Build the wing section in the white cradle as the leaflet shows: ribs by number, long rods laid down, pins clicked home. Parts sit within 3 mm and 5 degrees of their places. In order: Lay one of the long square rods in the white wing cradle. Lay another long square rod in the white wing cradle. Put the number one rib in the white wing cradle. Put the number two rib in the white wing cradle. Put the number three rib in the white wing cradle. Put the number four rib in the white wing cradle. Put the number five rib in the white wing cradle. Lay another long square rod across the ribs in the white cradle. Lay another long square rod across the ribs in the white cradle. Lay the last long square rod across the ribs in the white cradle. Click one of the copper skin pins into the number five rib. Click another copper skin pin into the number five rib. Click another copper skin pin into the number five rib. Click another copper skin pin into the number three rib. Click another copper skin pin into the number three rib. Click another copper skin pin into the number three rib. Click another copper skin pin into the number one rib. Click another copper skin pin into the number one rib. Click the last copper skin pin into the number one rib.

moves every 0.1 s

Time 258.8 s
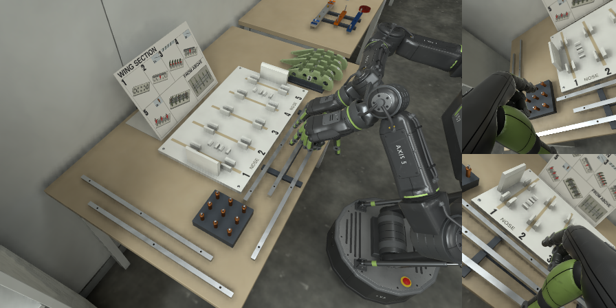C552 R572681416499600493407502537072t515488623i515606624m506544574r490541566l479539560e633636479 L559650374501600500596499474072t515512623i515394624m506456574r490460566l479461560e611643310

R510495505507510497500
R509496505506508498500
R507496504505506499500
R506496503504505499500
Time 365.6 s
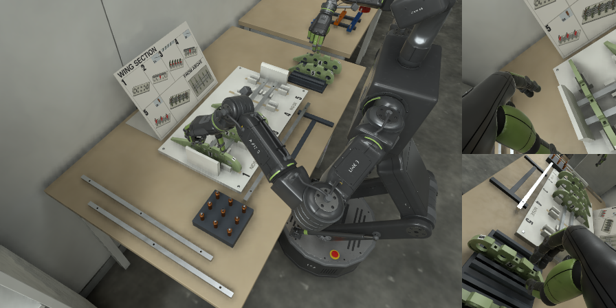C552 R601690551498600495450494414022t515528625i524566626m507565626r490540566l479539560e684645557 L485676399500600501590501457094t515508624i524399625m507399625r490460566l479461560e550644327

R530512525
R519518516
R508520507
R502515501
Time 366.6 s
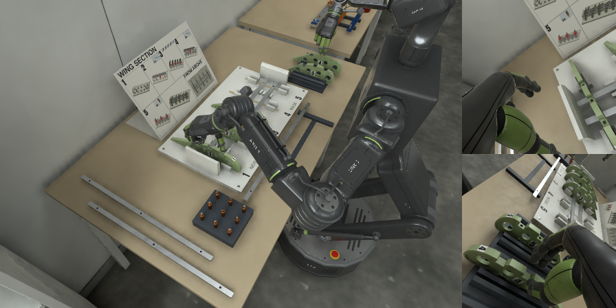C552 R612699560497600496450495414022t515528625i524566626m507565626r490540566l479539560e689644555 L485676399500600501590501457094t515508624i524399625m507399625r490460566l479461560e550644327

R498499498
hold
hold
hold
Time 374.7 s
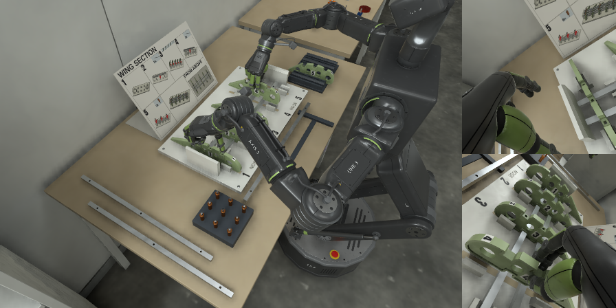C552 R531699494496600499450497413007t515535624i524556625m506556625r490543556l478542551e608655553 L485676399500600501590500457094t515508624i524399625m507399625r490460566l479461560e550645327

R501515500
R501512500t501521492i498490497
R502509500
R502506500
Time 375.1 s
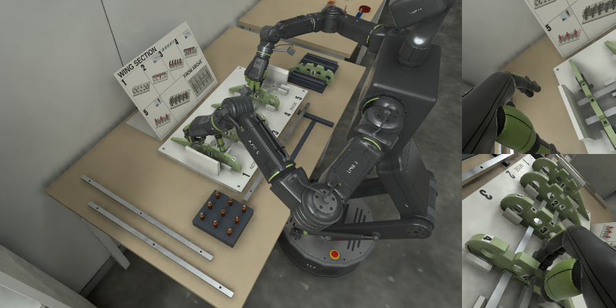C552 R531706494497600499451498413007t515535624i523556626m506556625r490543556l478542551e608658552 L485676399500600501590500457094t515508624i524399625m507399625r490460566l479461560e550645327

R501506500
R501504501
hold
hold
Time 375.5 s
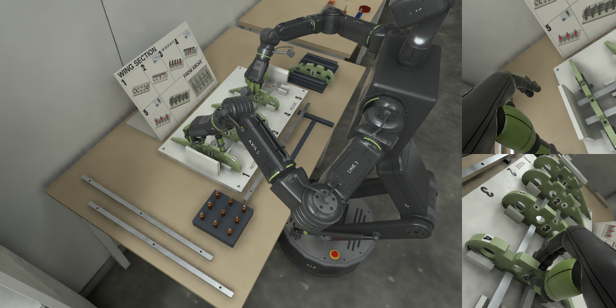C552 R531707494497600499451498413007t515535624i523556626m506556625r490543556l478542551e608659552 L485676399500600501590501457094t515508624i524399625m507399625r490460566l479461560e550645327

hold
R501501500t500511497i499495498m500494498
Rt499500500i500499500m500499500
Rt500498500i500502500m500502500
Rt500496500i500505500m500505500
Rt500494500i500510500m500508500r500499502l500499501
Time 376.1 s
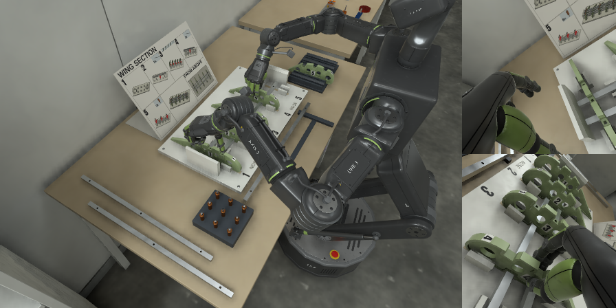C552 R531708494497600499451498413014t514531624i523560626m506560625r490543556l478542551e608659552 L485676399500600501590500457094t515508624i524399625m507399625r490460566l479461560e550645327

Rt501494500i500508500m500507500r500496504l500500503
Rt501498500i500504500r500499505l500499503
Rr500499503l501498506
R501492501r500501504e498494500
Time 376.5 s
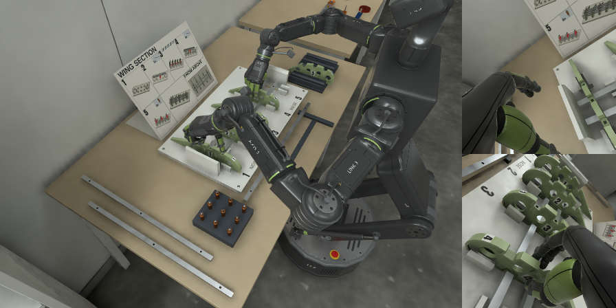C552 R531708494497600499451498413023t515527625i523566626m506565625r490541561l478540555e608659552 L485676399500600501590500457094t515508624i524399625m507399625r490460566l479461560e550645327

R501481501t500501500l500500503e498488501
R506469503r500500503l500500502e503485504
R514460507r500500502e510482508
R524462515499500500500e521484513
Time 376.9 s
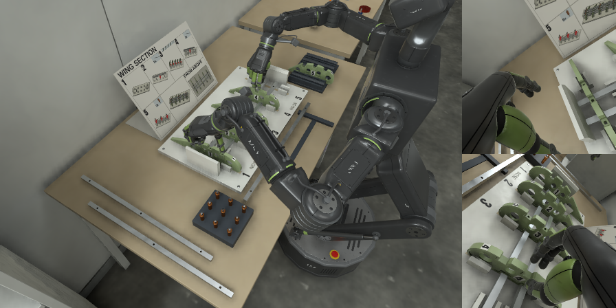C552 R534694496497600499451498413022t515528625i523566626m506565625r490541564l478539559e610653554 L485676399500600501590500457094t515508624i524399625m507399625r490460566l479461560e550645327

R537476524r500499501e536491518
R545489530r500499501
R548497531499500500500r500499501
R548500530
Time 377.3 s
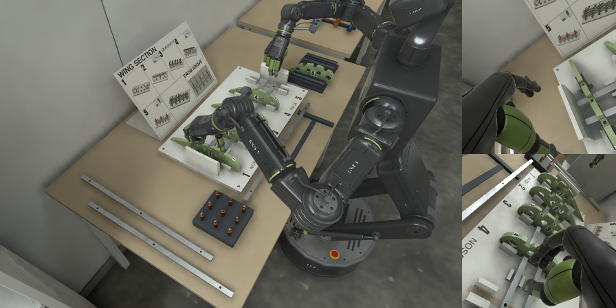C552 R550690507497600499451497413022t515528625i523566626m506565625r490540565l478539559e629651562 L485676399500600501590500457094t515508624i524399625m507399625r490460566l479461560e550645327

R548500531499500499500
R548500531499500499500
R548500530
R548500530499500500500
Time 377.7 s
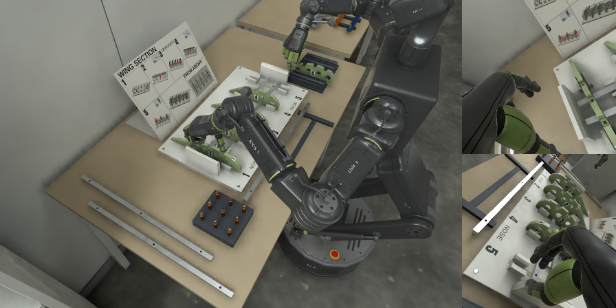C552 R573690522497600497451496413022t515528625i523566626m506565625r490540566l478539559e653651565 L485676399500600501590500457094t515508624i524399625m507399625r490460566l479461560e550645327

R548499531
R547500531499500499500
R547500530499500499500
R542504526
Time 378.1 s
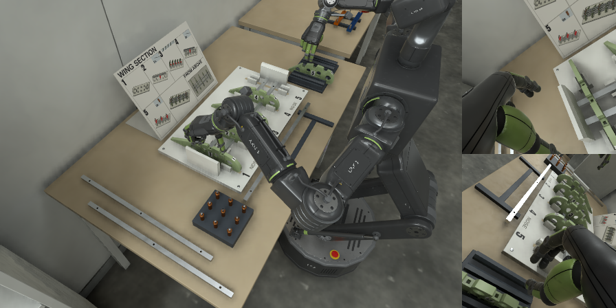C552 R593691536497600496450495413022t515528625i523566626m506565625r490540566l478539559e675647561 L485676399500600501590500457094t515508624i524399625m507399625r490460566l479461560e550645327

R533512520499500500500
R520518513
R509520506
R502515502
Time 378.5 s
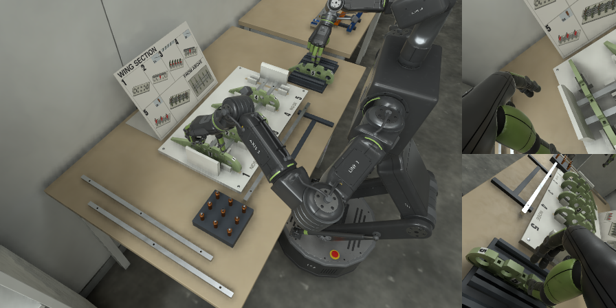C552 R600698541497600495450494413022t515528625i523566626m506565625r490540566l478539559e684645557 L485676399500600501590501457094t515508624i524399625m507399625r490460566l479461560e550645327

R500507500
hold
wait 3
R500499500
R499499499
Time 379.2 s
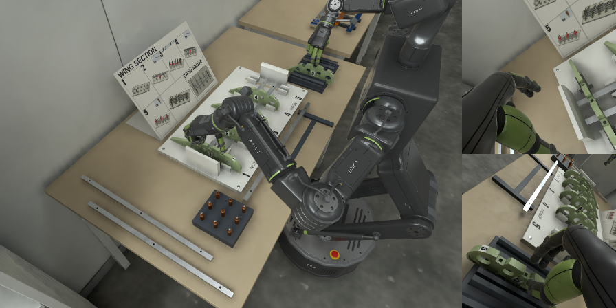C552 R600699541497600495450494413022t515528625i523566626m506565625r490540566l478539559e684645557 L485676399500600501590501457094t515508624i524399625m507399625r490460566l479461560e550645327

hold
hold
hold
R501508499
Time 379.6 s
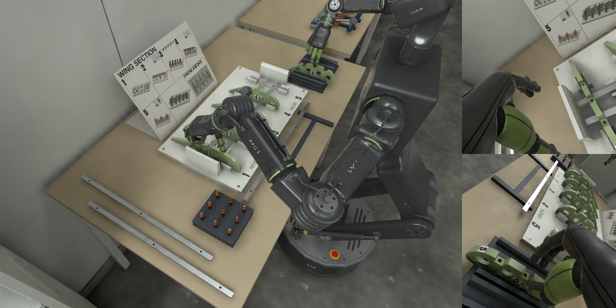C552 R600699540497600495450494413022t515528625i523566626m506565625r490540566l478539559e684645557 L485676399500600501590501457094t515508624i524399625m507399625r490460566l479461560e550645327

R501517499
R500519499
R500516500500501499500
R500512500
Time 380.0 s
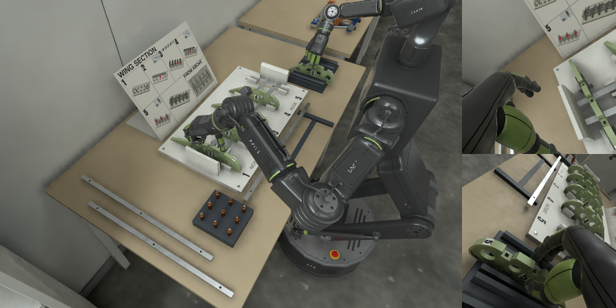C552 R600707540498600495450495414022t515528625i523566626m506565625r490540566l478539559e682646558 L485676399500600501590501457094t515508624i524399625m507399625r490460566l479461560e550645327

R501508500
R501504499
hold
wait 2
Rt500505500i500493499m501496500
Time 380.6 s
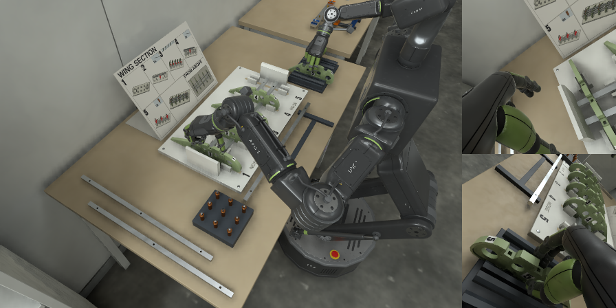C552 R600709540498600495450495414022t515528625i523566626m506565625r490540566l478539559e682646558 L485676399500600501590501457094t515508624i524399625m507399625r490460566l479461560e550645327

hold
Rt500505500i500494500m500495500
Rt500505500i500501500m500495500
Rt500505500i500502500m500495500
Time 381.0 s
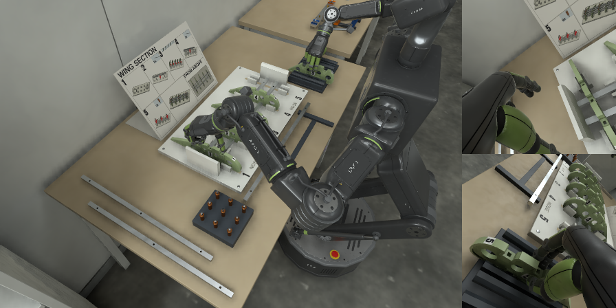C552 R600709540498600495450495414012t515533625i524559626m506561625r490540566l478539559e682646558 L485676399500600501590501457094t515508624i524399625m507399625r490460566l479461560e550645327

Rt500505500m500495500
Rt500507497i500495499m499497498
Rt501514494i499491498m499493496r500500497l501500498
R501496500t502521491i498488496m499490494
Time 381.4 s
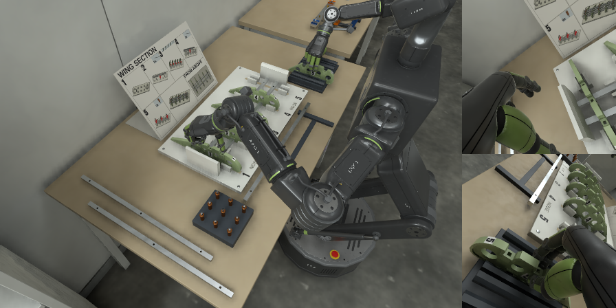C552 R600709540498600495450495414008t515536624i524559625m506559625r490540565l479539559e682646558 L485676399500600501590501457094t515508624i524399625m507399625r490460566l479461560e550645327

R500489500t502520492r500500497l501500497
R500478500m500490495r500500497
R501469499r500500497l500500498
R500459499r500500497l500500498
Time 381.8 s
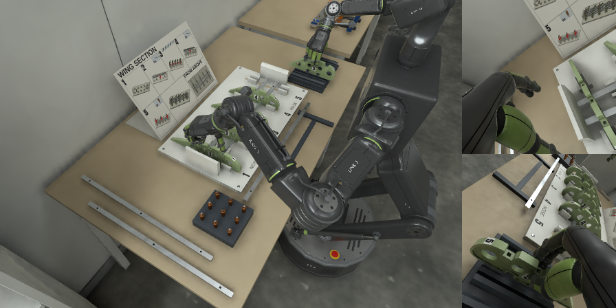C552 R600701540498600495449495414007t515537624i523558625m507558625r490540561l479540555e683645557 L485676400500600500590500457094t515508624i524399625m507399625r490460566l479461560e550645327

R499452499
R492455496r500501497l500501498
R481468492
R475482491
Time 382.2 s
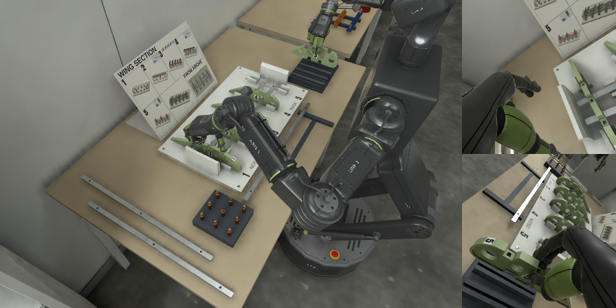C552 R596684539498600496449495414007t515537624i523558625m507558625r490541558l479540553e680645559 L486676399500600501590501457094t515508624i524399625m507399625r490460566l479461560e550645327

R478492493r500501499l500501498
R485497495
R494499497500500501500
Rr499501499
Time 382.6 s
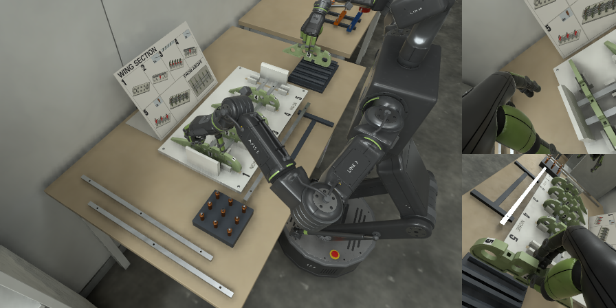C552 R589682536498600495449495414007t515537624i523558625m507558625r490541557l478541551e673647561 L485676400500600500590500457094t515508624i524399625m507399625r490460566l479461560e550645327

hold
hold
hold
R491498496
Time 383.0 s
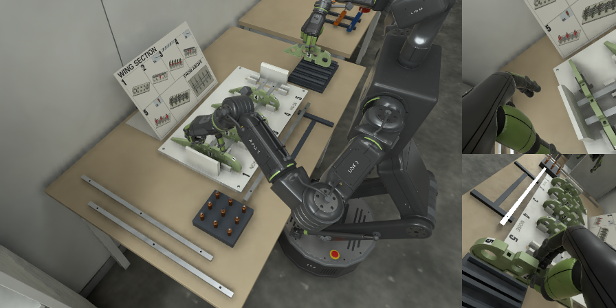C552 R589682536497600495450495414007t515537624i523558625m507558625r490542556l478541551e673647561 L485676399500600501590501457094t515508624i524399625m507399625r490460566l479461560e550645327

R481498493
R469498489500500499500
R461499486
R457499484
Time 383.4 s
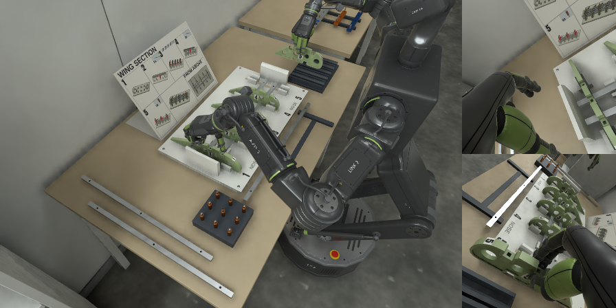C552 R577682532499600495449495414007t515537624i523558625m507558625r490542556l478541551e659650564 L485676399500600500590500457094t515508624i524399625m507399625r490460566l479461560e550645327

R455499483500500500500
R454498483500500499500
R455499483
R459507484e458502494
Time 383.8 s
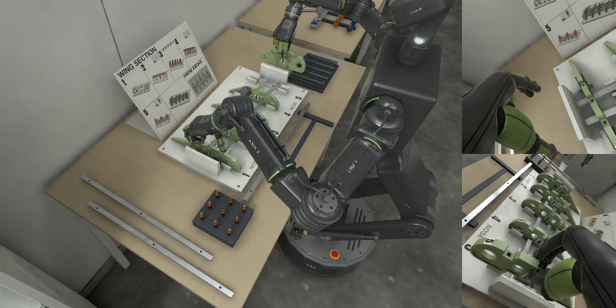C552 R557683525500600495449496414007t515537624i523558625m507558625r490542556l478541551e637653564 L485676399500600500590500457094t515508624i524399625m507399625r490460566l479461560e550645327

R465515487500501500500
R478523492
R490527497
R499524500
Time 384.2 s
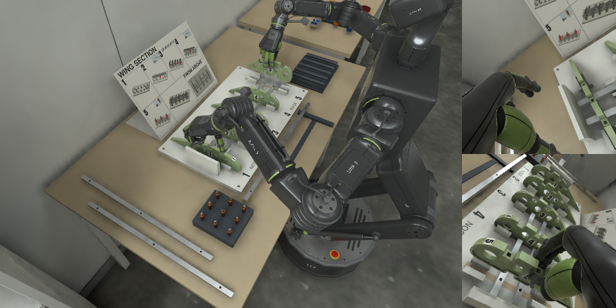C552 R546692520501600495449496414007t515537624i523558625m507558625r490542556l478541551e628656561 L485676399500600501590500457094t515508624i524399625m507399625r490460566l479461560e550645327

R501517500
R502508500
hold
hold
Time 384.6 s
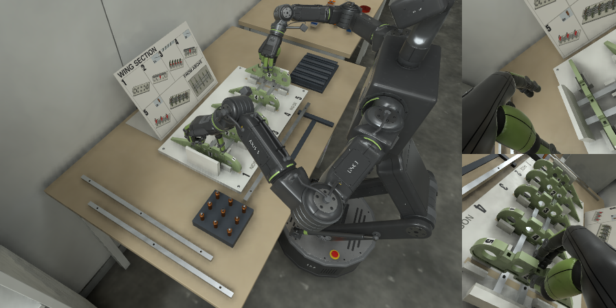C552 R546697520500600495449496414007t515537624i523558625m507558625r490542556l478541551e628659561 L485676399500600501590501457094t515508624i524399625m507399625r490460566l479461560e550645327

hold
Rt503519493r500501499
hold
R502498501
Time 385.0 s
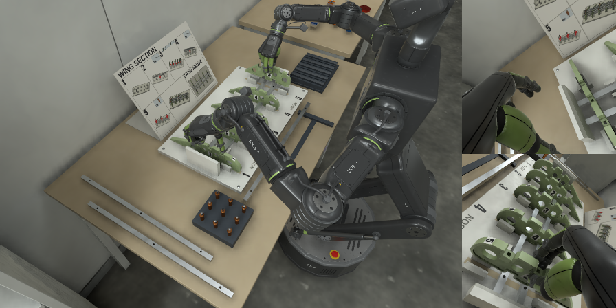C552 R546697520500600495449496414007t516536624i523558625m507558625r490543556l478541551e628659561 L485676399500600501590500457094t515508624i524399625m507399625r490460566l479461560e550645327

hold
hold
hold
R501507500500499499500
R501515500500498499500
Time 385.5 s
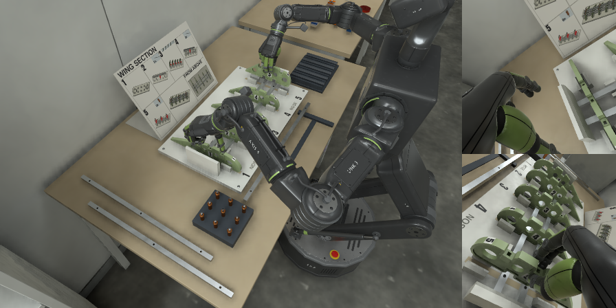C552 R546697521500600495449496414007t516536624i523558625m507558625r490543556l478541551e628659561 L485676399500600501590500457094t515508624i524399625m507399625r490460566l479461560e550645327

R501517500500498499500
R501514500
R501510500
R501508500
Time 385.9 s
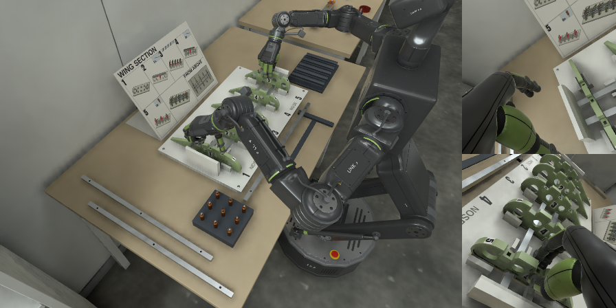C552 R546705521502600495451496413007t516536624i523558625m507558625r490543556l478541551e628662560 L485676399500600501590500457094t515508624i524399625m507399625r490460566l479461560e550645327

R501506500
R501505500
R501502500
R501500500
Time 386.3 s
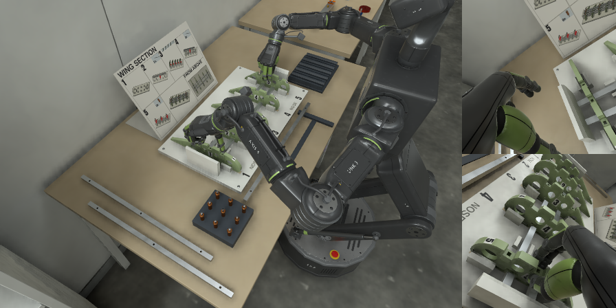C552 R546708521502600495451496413007t516536624i523558625m507558625r490543556l478541551e628663560 L485676399500600501590501457094t515508624i524399625m507399625r490460566l479461560e550645327

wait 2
R501500500t501510497i499495499m499495498
Rt500501500i500499500m500499500
Rt500498500i500502500m500502500
Rt500496500i500504500m500504500
Rm500504500
Ri500502500
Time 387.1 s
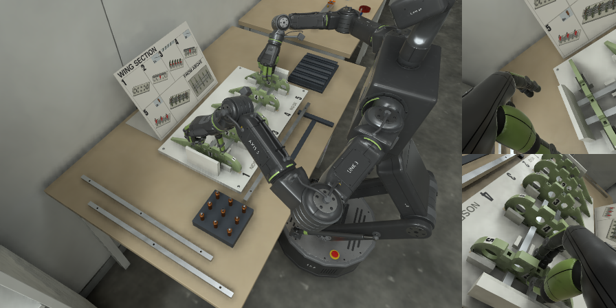C552 R546708521502600495451496413015t515532624i523562625m507562625r490543556l478541551e628663560 L485676399500600501590500457094t515508624i524399625m507399625r490460566l479461560e550645327

Rt500498500i500501500r500498504l500500503
Rr500499504l500499503
R501494500i500501500r500498507l501498506
R501487500l500499503e499493501
